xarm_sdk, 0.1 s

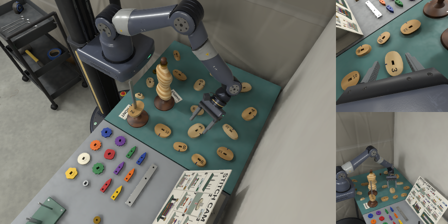R 567 -84 50, -23 -67 -71, -95 32 0, 75. Base. Camera 727 -592 986, -28 44 -85, 84 55 1
arm.set_servo_cartesian([566.9, -83.6, 50.3, -179.9, -45.1, -108.9])
arm.set_gripper_position(583)
base.move(0.0, 0.0, 0.0)

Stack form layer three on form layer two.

arm.set_servo_cartesian([566.6, -85.8, 45.5, -179.9, -45.1, -108.9])
base.move(0.1, 0.0, 0.0)
